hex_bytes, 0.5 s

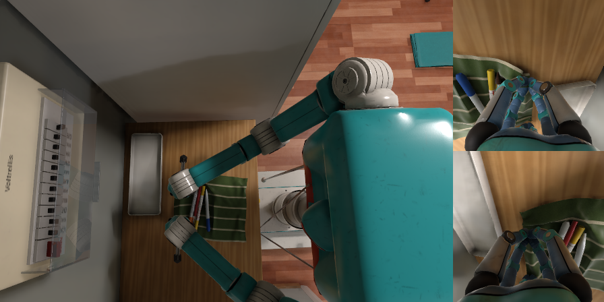R -166 1070 65, -21 98 1, 65 15 -74, 1, tips 0 -7 124, 6 0 122, 0 8 122, -6 0 125. L -170 1068 -71, -21 98 0, -70 -15 -70, 2, tips 0 6 125, 8 0 125, 0 -9 125, -9 0 126. Base. Camera 1111, 0 98 18, 100 0 0

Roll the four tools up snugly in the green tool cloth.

7BE77D87B7B484E7E2C358007298148BB8008288008BA81A71480082E800800800800800800FFF800800800800800800800800800800800800800800800
